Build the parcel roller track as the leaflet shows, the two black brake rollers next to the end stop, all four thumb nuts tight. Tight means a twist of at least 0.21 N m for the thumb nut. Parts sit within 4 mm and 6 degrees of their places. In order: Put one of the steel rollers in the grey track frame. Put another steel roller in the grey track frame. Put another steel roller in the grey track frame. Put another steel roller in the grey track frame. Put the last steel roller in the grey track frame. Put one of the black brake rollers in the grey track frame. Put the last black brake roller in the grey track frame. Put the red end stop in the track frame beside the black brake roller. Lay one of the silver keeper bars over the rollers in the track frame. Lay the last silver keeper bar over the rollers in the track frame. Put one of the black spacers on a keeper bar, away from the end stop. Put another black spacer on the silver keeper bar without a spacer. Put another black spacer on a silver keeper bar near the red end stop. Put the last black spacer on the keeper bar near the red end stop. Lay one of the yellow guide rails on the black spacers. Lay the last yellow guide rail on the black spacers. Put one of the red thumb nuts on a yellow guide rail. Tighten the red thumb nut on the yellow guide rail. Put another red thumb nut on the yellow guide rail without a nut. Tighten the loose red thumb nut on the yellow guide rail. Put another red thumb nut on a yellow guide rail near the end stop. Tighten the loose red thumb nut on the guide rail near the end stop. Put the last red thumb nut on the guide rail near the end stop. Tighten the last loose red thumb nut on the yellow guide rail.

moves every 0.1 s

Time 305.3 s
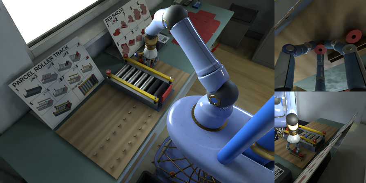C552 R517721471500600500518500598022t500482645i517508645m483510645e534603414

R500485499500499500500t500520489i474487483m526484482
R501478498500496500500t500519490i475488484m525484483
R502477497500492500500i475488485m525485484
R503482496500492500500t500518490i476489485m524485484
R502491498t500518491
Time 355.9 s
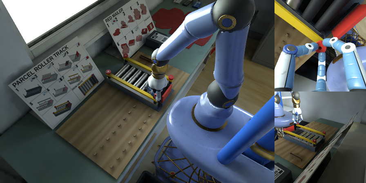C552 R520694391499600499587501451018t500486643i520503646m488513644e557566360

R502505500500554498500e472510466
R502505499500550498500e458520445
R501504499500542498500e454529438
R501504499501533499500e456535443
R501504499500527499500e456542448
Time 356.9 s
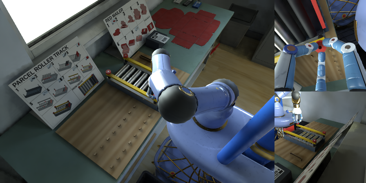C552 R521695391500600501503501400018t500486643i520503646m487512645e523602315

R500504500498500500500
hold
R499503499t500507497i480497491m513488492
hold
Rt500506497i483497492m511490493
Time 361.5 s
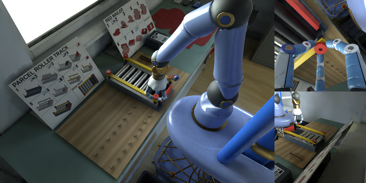C552 R521696391500600500465500406029t500478646i520511646m480512647e557566363

R500500500500536500500t500503500i496498500m499500500
R500500499500547500500t500504498i496498498m505497497e496501493
R500500499500554500500t500512494i485493492m515491492
R499500500500558500500t500517491i477489486m524486486
R500500500501559500500i479491488m521487487
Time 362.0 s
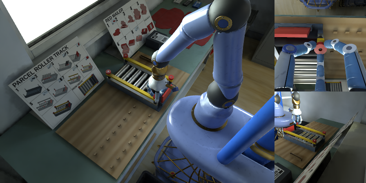C552 R521696391500600500406500466023t500482645i518508645m483511646e555566360

R500499500501559500500m520487488
R500499500500558500500i478493488e494502488
R499499500500558500500
R499499500501559500500i478494489m519486488
R500499501500559500500
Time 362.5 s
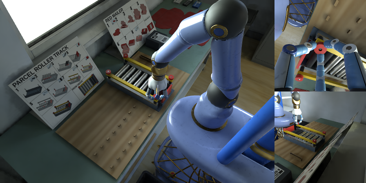C552 R521696391500600500425500566022t500482645i517508645m483511646e552568354

R500499501500559500500e489506483
R500499501500558500500
R500499501501558500500
R500499501501559499500e484511476
R500499501500559499500
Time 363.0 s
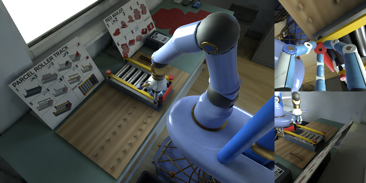C552 R521697391500600500523500597022t500482645i517508645m483510646e545572344

R501499501500558500500e481516473
R501499501501558500500t500515493i479495490
R501499500501558500500
R501499501500559500500
R501499501500559499500
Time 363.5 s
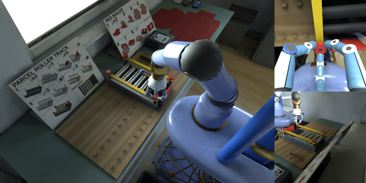C552 R521697391500600500596500526022t500482646i516509645m482510646e535581330

R501499500500558499500t500514493i480495490m520488489
R501499500500558500500i481495490m519489489
R501499500500559500500t500513494
R501499499500559499500i482495491
R501499499500554499500
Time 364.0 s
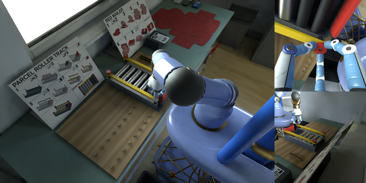C552 R521697392500600500569500428022t500482646i516509645m482510646e526594321

R500499500500535500500
Rt500512494i482496491m518489490
hold
Ri483496492
Rt500508496i487496494m514492493
R500500499500498500500t500503499i495499498m505497498
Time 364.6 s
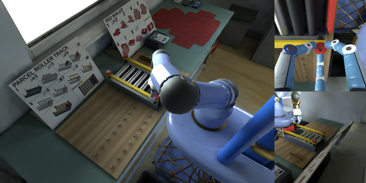C552 R521697392500600500544500410023t500482646i516509646m482510646e524598319

R500500499500497500500t500499500i501500500m499500500
R500500500500493500500t500499500i501501500m499501500
R500500500500486500500t500499500i501501500m499501500e501498501
R500500500500475500500t500498500i501501500m498501500
R500500499500463500500t500496500i503502500m497502500
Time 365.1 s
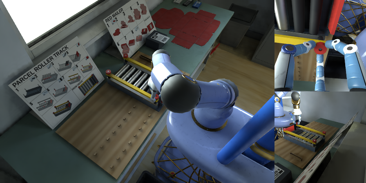C552 R521697392500600500562500421028t500479646i518511646m480511647e525596320

R500500500500452500500t500496499
R500499500500446500500t500497500
R500499500500443500500t500498500i502501500
R500500500500441500500t500498501
R500500500500441500500i502501501
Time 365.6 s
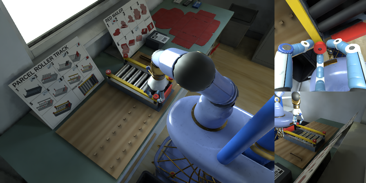C552 R521697391500600500600500507035t500475646i522513646m477513647e533584328

R499499500500441500500e518479521
R500499500499442501500
R500500500499442501500
R500500500500442500500
R500499499500441500500e517487521
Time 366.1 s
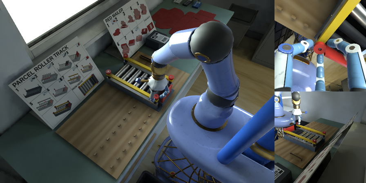C552 R521697391500600500542500591037t500474647i523513647m477513647e543573341

R500499499500442500500
R501500500500442500500
R501500500499442500500
R500500500499442500500
R500500500499442500500e510496515
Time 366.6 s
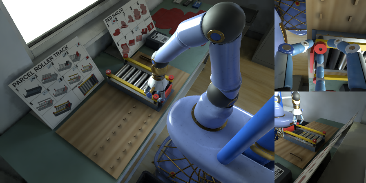C552 R521697391500600500440500580037t500474647i523513647m477513647e551568353

R500500500500442500500
R500499500500442500500
R500499500499442500500
R501500501499441500500
R500500501499441500500e503498507
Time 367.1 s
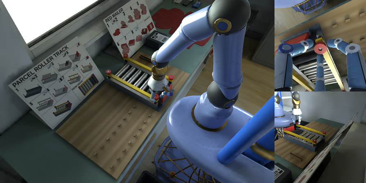C552 R521696391500600500401500485037t500474647i523513647m477513647e555567359

R500500500500442500500
R500500500500442500500
R501500500499442500500
R500500500499446500500
R500500500500465500500
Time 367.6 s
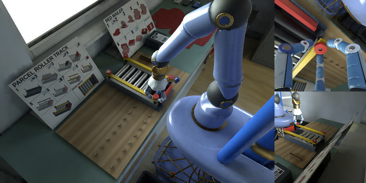C552 R521697391500600500463500407037t500474647i523513647m477513647e557566363

hold
R500499500500498500500
hold
Rt500503500i497498500m503499500
R500500500500502500500t500505500i495497500m504498500
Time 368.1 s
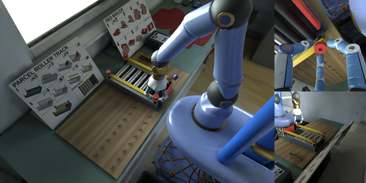C552 R521696391500600500474500403034t500475647i522513647m478513647e557566363

R500500500500503500500t500505500m504498500
R500500500500507500500t500505500i495497500m504497500
R500500500500513500500t500501499i498499499m501499499
R500500500500525500500t500505498i492496497m507496497
R500500500500536500500t500510496i486493493m513492494e496500494
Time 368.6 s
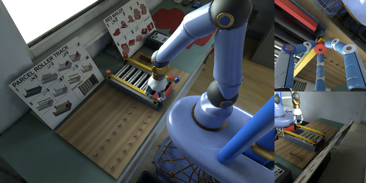C552 R521697391500600500448500414025t500480646i518509647m482511646e557566363

R499500500500547500500t500512495i483491491m516490492
R499499500501555500500t500513494i481490489m518489490
R500499500501559500500t500514493i480491488m518489489
R500500500500559500500
R500499500500559500500t500513494i480493490m517489490e494502490
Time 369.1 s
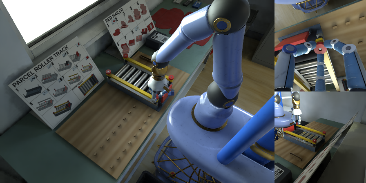C552 R521697391500600500400500499022t500481646i518507646m484511646e555567359

R500499500500559500500
R499499500501559500500
R500499500501559500500
R500499500500560500500e490505483
R500499501500560500500
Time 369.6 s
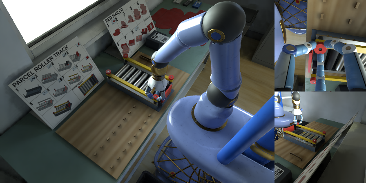C552 R521697391500600500453500588023t500481646i517508646m483511646e550568352

R500499501500559500500
R500499500500559500500
R500499500501559499500
R500499500501559499500i481494490m516489490e481515472
R500499500500559500500
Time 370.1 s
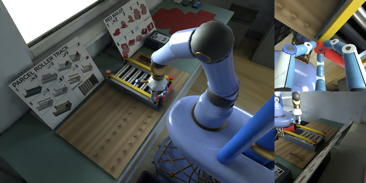C552 R521697391500600500556500583023t500482646i517508646m483511646e542574340

R500499501500559500500
R501499501500559500500
R501499500501559499500
R501499500501559499500e480526474
R500499500500559500500
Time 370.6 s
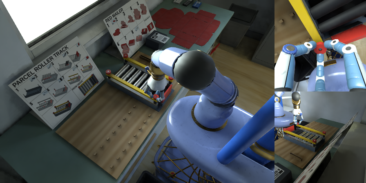C552 R521697391500600500599500490022t500482646i517509646m482510646e532585327

R500500500500559500500
R500499500500559500500
R500499499500559499500
R500500500500555499500
R500499500500535500500
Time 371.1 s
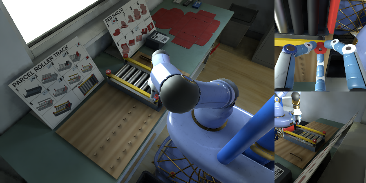C552 R521697392500600500543500410022t500482645i517509646m482511646e524597319

R500499500500514500500
hold
Ri481494491m518488490
Rt500509496i486495494m513491493
R499499500500498500500t500503499i495498498m505497498
R499500500500496500500t500499500i501500500m499500500
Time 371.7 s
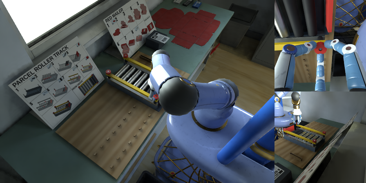C552 R521697392500600500538500408023t500482646i518509646m482511646e523598318

R500500500500492500500t500499500i501500500m499501500e501499500
R500500500500486500500t500498500i501501500m498501500
R500500500500475500500t500498500i501501500m498501500
R500500500500464500500t500496500i503502500m497502500
R500499500500452500500t500496499i503501499
